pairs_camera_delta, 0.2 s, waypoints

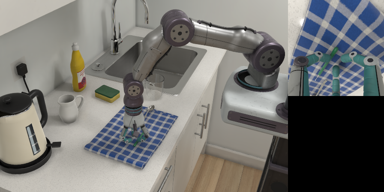R -35 157 1152, 0 84 55, -92 -22 33, 23, tips 0 -18 111, 16 9 111, -16 9 111. Camera 781, 1 -84 -55

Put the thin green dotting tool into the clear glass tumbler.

position x=+3 y=+5 z=+0 rotation rx=+0.1 ry=-0.9 rz=-0.4 grip=+1 thumb thumb_x=+0 thumb_y=+0 thumb_z=+0 index index_x=-1 index_y=-1 index_z=-1 middle middle_x=+0 middle_y=+0 middle_z=+0
